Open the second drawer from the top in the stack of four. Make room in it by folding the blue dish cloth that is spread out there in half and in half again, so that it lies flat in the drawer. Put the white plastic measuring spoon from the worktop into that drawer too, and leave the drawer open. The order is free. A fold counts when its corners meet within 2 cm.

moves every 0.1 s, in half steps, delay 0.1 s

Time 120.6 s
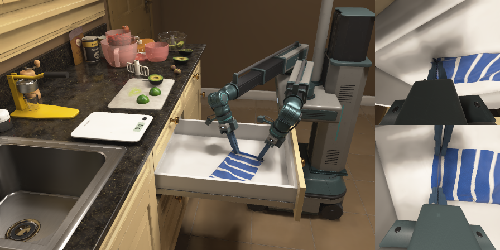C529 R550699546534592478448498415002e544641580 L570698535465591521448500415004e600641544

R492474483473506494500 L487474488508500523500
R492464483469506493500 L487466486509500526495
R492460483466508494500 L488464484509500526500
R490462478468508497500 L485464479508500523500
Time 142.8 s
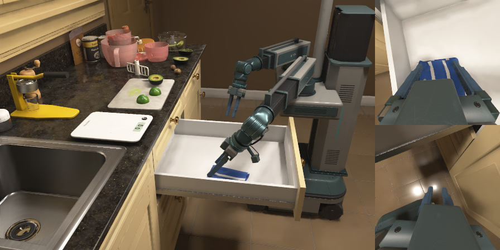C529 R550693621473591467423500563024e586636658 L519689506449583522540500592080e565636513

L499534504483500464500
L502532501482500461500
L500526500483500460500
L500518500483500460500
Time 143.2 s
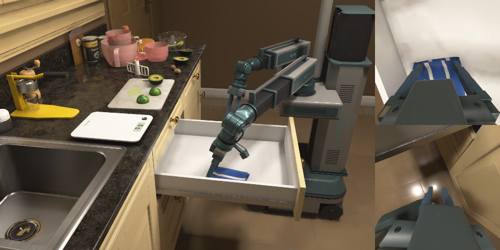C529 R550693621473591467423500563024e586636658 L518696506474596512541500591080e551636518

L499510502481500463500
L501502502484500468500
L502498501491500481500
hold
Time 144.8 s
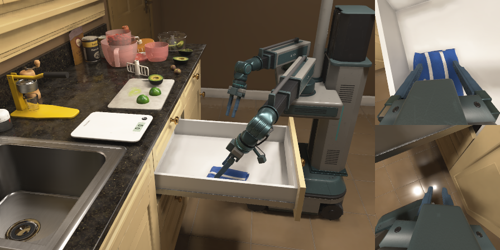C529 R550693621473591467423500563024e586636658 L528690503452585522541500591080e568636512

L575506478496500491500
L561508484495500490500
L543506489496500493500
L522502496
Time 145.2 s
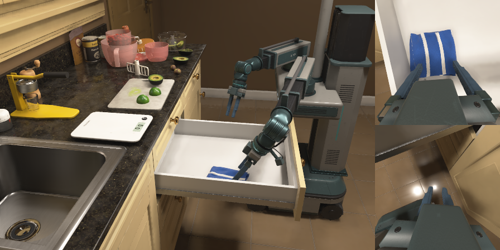C529 R550693621473591467423500563024e586636658 L543691499456588520541500591080e580636509

L507498498
hold
hold
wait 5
L501510502494500486500
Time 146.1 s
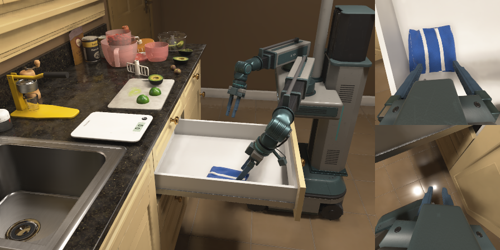C529 R550693621473591467423500563024e586636658 L544692499457588519541500591080e581636509

L501522504489500474500
L499522504486500469500
L501518502486500471500
L499508498490500483500
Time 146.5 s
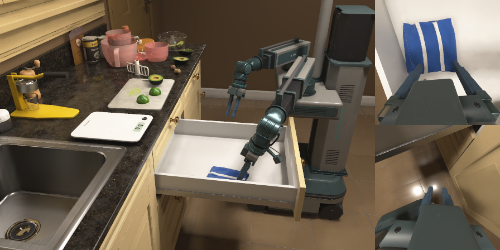C529 R550693621473591467423500563024e586636658 L544696499471595514541499591080e574636512

L497500495496500493500
L498496491
L498496493
hold
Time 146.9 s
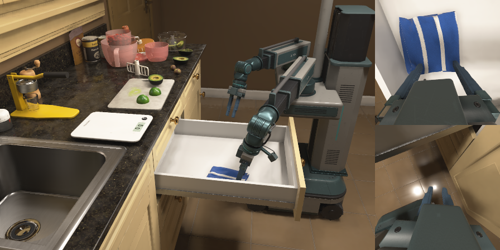C529 R550693621473591467423500563024e586636658 L544697498479597510541500591080e569636513

hold
hold
L500484500507500519500
L499470498515498534490
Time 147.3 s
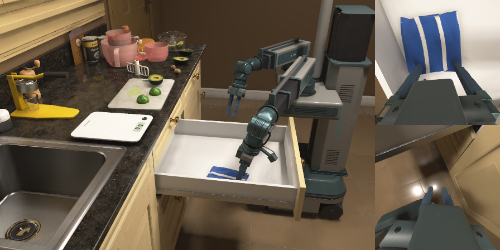C529 R550693621473591467423500563024e586636658 L543697498478597510541500591080e569636513

L496466486513490535490
L490470476506482529460
L493480481502486515460
L496492491499494504460
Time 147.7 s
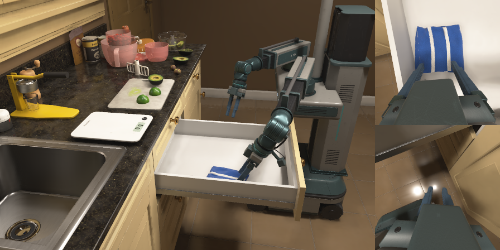C529 R550693621473591467423500563024e586636658 L542692494455588514533502594065e579636508

L495500480497494497460
L492504462494490492460
L489506453492488491472
L488506455490488491500
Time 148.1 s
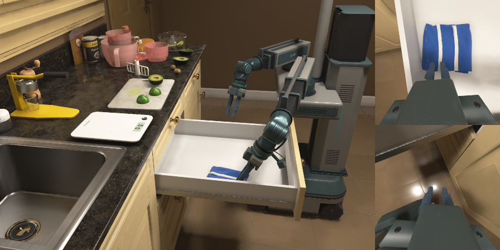C529 R550693621473591467423500563024e586636658 L541693488457590509528504596007e578636505

L493502473493492494500
L496498491
hold
hold
L502508501496500484500
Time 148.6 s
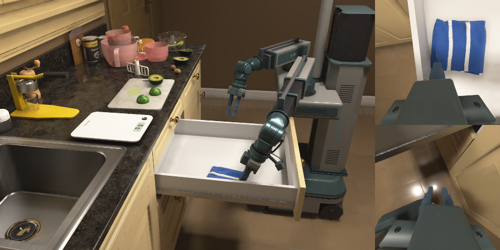C529 R550693621473591467423500563024e586636658 L539694483460592504523506597000e575636503

L502520501495500467500
L499520502493498458500
L501514502493498460500
L501506502494500465500
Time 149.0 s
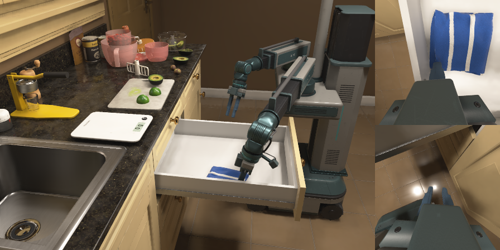C529 R550693621473591467423500563024e586636658 L539698483478598501524504597000e565636504

L500500500494500471500
L501498496497500482500
L500498494
L498498491
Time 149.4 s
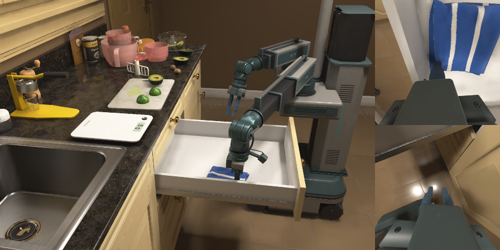C529 R550693621473591467423500563024e586636658 L539699483499600497524503597000e553636505

L496498491
hold
L499498496
hold
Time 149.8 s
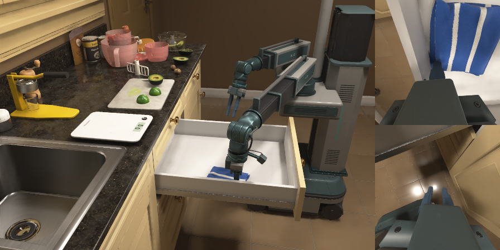C529 R550693621473591467423500563024e586636658 L539699482499600497524503597000e552636504

hold
L501496496500500515500
L501492498502500530500
L501486498505500541500
L499476502506502545500
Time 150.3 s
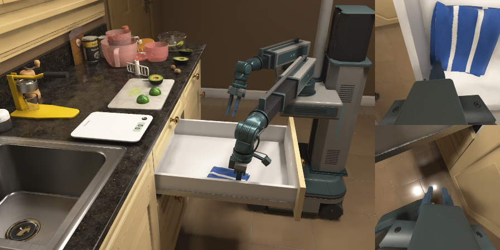C529 R550693621473591467423500563024e586636658 L539698482486599499524505597000e558636504

L495468517505504547500
L488460534506506543500
L486460540505506539500
L486462535503506532500
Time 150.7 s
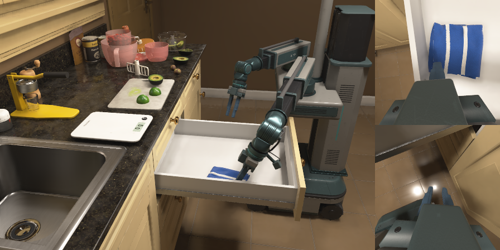C529 R550693621473591467423500563024e586636658 L537693486456590504525508596000e574636505

L491474522503504520500
hold
hold
hold
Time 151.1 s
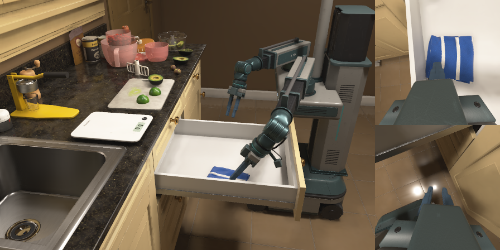C529 R550693621473591467423500563024e586636658 L535689489446584506526510596000e579636508

L514502517493502496500
L527508535484504491500
L541510553477506487500
L549512560474506482500
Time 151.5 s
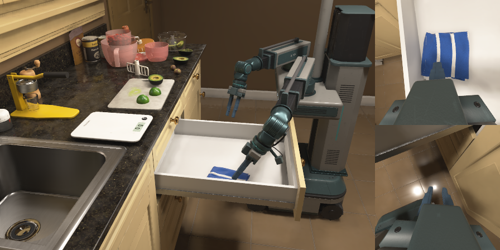C529 R550693621473591467423500563024e586636658 L539690494449586501528516595000e580636513

L549512560474506482500
L541510552476504481500
L524516532486502471500
L509522513495498461500
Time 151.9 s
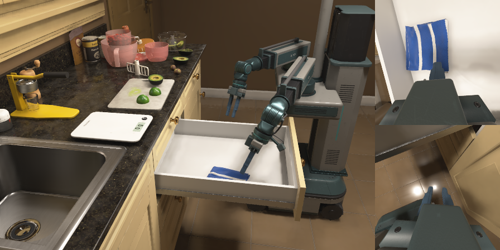C529 R550693621473591467423500563024e586636658 L548694506462592487535527590000e584636534

L500522500498496456500
L498512499498496458500
L497504497498498472500
L498498493
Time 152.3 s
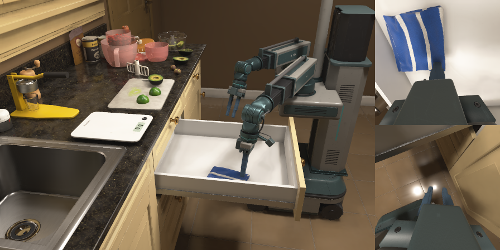C529 R550693621473591467423500563024e586636658 L548698506491598485540518590000e570636536

L496496491
L496496493
L497496495
hold
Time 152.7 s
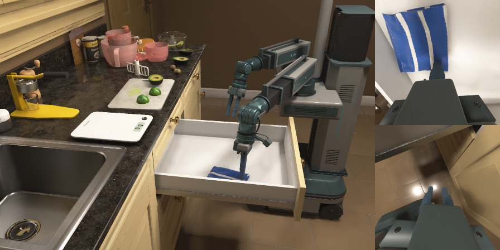C529 R550693621473591467423500563024e586636658 L547698504493599484540517590000e566636534

hold
hold
L502494501505500518500
L502488501511502534500
L504480501512502543500
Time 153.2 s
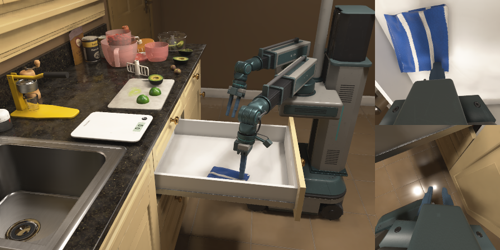C529 R550693621473591467423500563024e586636658 L547698504488598486539518590000e568636533

L501474502516502540540
L503480505520502525540
L504492507525504507540
L504496509528506498540
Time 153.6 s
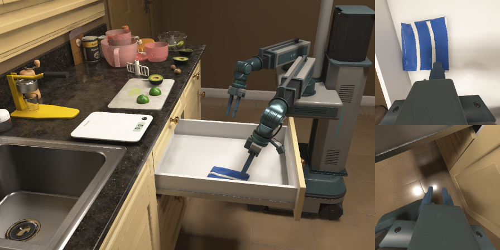C529 R550693621473591467423500563024e586636658 L548695504463593498536517592000e582636528

L504494509528506498537
L502494507518504497500
L503498505506500495500
L501508502496500484500
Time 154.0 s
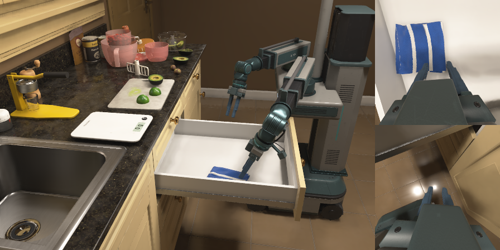C529 R550693621473591467423500563024e586636658 L548694506464592515539500592049e581636518

L499516502492502471500
L498518501490502462500
L502512501491500460500
L502506501491500466500
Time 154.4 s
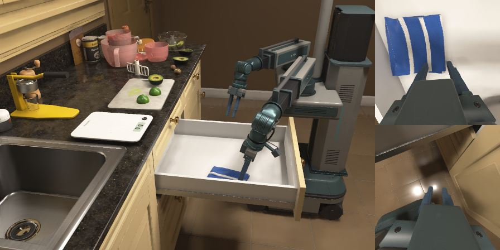C529 R550693621473591467423500563024e586636658 L548698506482598512540496592049e571636520

L500500500493502473497
L501500498497502482500
L499498496500500492491
L498498493
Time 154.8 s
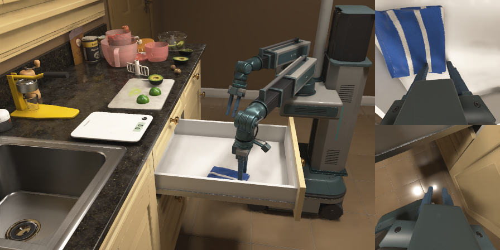C529 R550693621473591467423500563024e586636658 L548699506502600506540494592049e561636522

L499498496502500501495
L499498496
hold
hold
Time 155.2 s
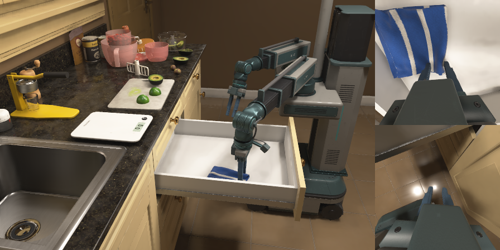C529 R550693621473591467423500563024e586636658 L548699505503600506539494592035e560636521

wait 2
L500496500508498515500
L501492498516498532500
L501484498519500541500
L501474498521500543500
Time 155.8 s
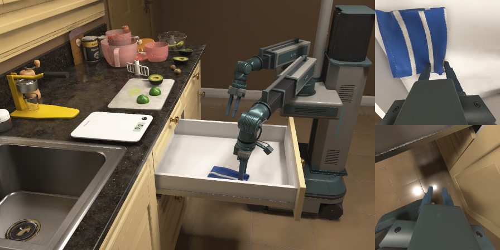C529 R550693621473591467423500563024e586636658 L548698505492599510539493592035e565636519

L500466500519498543500
L503462503514498537465
L507474512498496529500
L511488518480494517500
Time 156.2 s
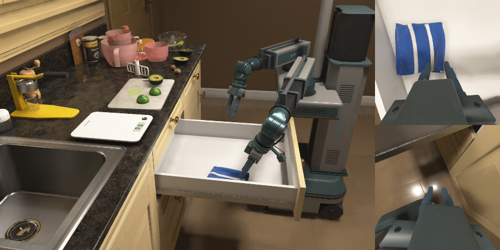C529 R550693621473591467423500563024e586636658 L548693504463590522541494591035e581636513

L510494517
L505496506493498502500
hold
hold
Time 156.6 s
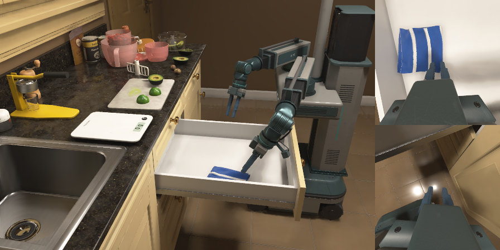C529 R550693621473591467423500563024e586636658 L549692507456589513538505592006e587636521

L501496502
hold
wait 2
L497500489515504492540
L492500479528508483540
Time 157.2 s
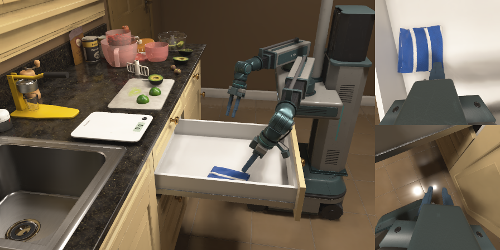C529 R550693621473591467423500563024e586636658 L549692507456589513538505592000e587636521

L493498479520506487540
L500498494507502492540
L503510503495502482533
L499522504489504466500
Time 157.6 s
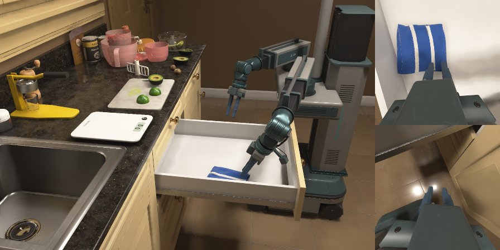C529 R550693621473591467423500563024e586636658 L548693503464590526541490591027e580636509

L498524501487504459500
L500516500488504457500
L500508500488502461500
L499502502488502469495
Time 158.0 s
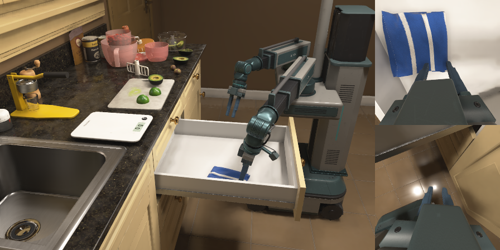C529 R550693621473591467423500563024e586636658 L548698504491598520540486590045e566636513

L500502500489502482500
L501502498490500497490
L501502498490500505500
L500500500490500505500
